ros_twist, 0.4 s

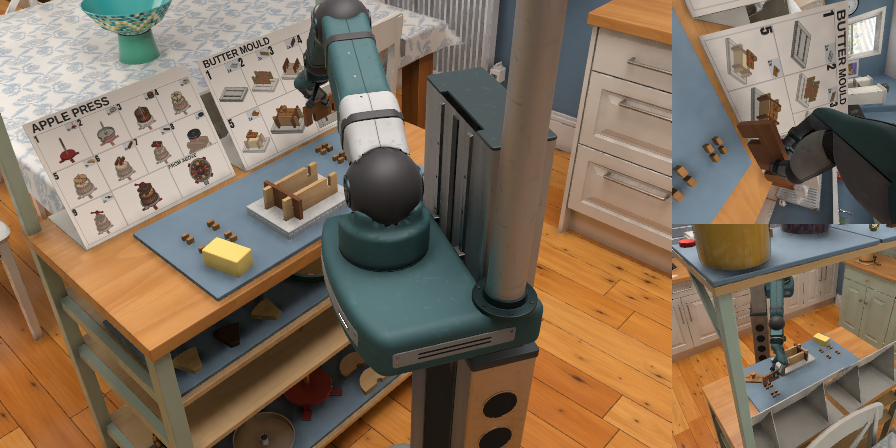R -26 -767 154, -48 -29 -83, 52 -85 0, 5, tips 15 34 124, 21 54 126, 4 55 125. Base. Camera 333 839 961, -19 -79 -59, -96 26 -4

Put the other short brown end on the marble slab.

twist: {linear: {x: 0.002, y: 0.000, z: -0.001}, angular: {x: 0.00, y: 0.00, z: 0.00}}
gripper: {position: 0.000}
thumb: {thumb_x: 0.000, thumb_y: 0.000, thumb_z: 0.000}
index: {index_x: 0.000, index_y: 0.000, index_z: 0.000}
middle: {middle_x: 0.000, middle_y: 0.000, middle_z: 0.000}
cmd_vel: {linear: {x: -0.197, y: -0.009}, angular: {z: 0.239}}
